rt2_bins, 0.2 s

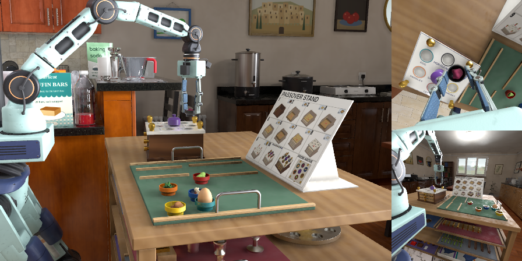R 616 144 194, -1 -1 -100, 65 -76 0, 50. Base. Camera 283 -1374 376, 22 96 -17, 97 -23 1

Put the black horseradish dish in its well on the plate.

0 132 149 112 128 128 128 181 128 128 128
